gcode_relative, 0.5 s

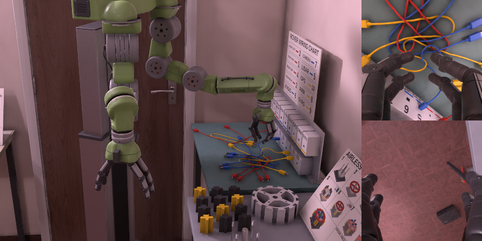R 296 -618 265, 0 0 -100, 100 7 0, 126, tips 18 -74 147, 18 74 147, -18 74 147, -18 -74 147. L 526 233 108, 0 1 -100, -96 29 0, 23, tips 18 20 147, 18 -19 147, -18 -19 147, -18 19 147. Base. Camera 847 -1629 918, -33 87 -37, 93 36 1

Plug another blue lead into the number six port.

T2 G91 G1 X-16.4 Y2.5 Z-2.4 A0.2 B-0.1 C20.3 S22.9
